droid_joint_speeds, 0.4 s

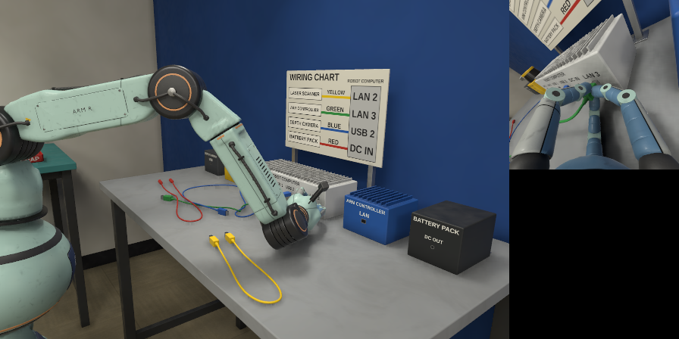R joints 37 65 77 104 78 8, 634 -222 44, 82 56 -12, 14 -40 -91, 5, tips 0 -13 147, 3 1 143, -13 8 146. Torso joints 280. Base. Camera -45 -924 381, 56 79 -24, 82 -58 0

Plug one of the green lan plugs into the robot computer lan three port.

[-0.01, 0.02, -0.03, 0.00, -0.01, 0.01, 1.00, 0.000, 0.012, -0.005, -0.014, -0.008, -0.010, 0.016, -0.011, -0.011, 0.000, 0.000, 0.000, 0.000]
